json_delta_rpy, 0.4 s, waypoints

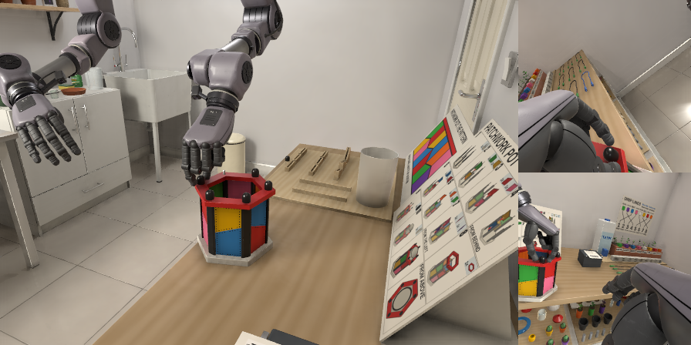R 349 12 182, -16 43 -89, 63 73 24, 96, tips 15 -12 123, 26 105 124, 5 106 125, -16 106 122, -40 102 103. L 292 291 153, 2 0 -100, -100 0 -2, 10, tips 15 -29 124, 22 -64 126, 5 -44 74, -11 -40 66, -27 -38 59. Base. Camera 817 632 426, -85 -35 -39, -39 92 2

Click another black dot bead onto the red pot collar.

{"right": {"thumb": {"thumb_x": -0.1, "thumb_y": 0.1, "thumb_z": 0.0}, "index": {"index_x": 0.0, "index_y": -0.1, "index_z": 0.0}, "middle": {"middle_x": 0.0, "middle_y": -0.1, "middle_z": 0.0}, "ring": {"ring_x": 0.0, "ring_y": -0.1, "ring_z": 0.0}}, "left": {"position": {"x": 1.0, "y": 2.1, "z": 1.3}, "rotation": {"roll": 0.1, "pitch": 0.9, "yaw": 0.0}, "thumb": {"thumb_x": -0.1, "thumb_y": 0.3, "thumb_z": 0.0}, "index": {"index_x": -0.5, "index_y": -0.1, "index_z": 0.0}, "middle": {"middle_x": 0.0, "middle_y": 0.0, "middle_z": 0.1}, "ring": {"ring_x": 0.0, "ring_y": 0.0, "ring_z": 0.1}, "little": {"little_x": 0.0, "little_y": 0.0, "little_z": 0.1}}}
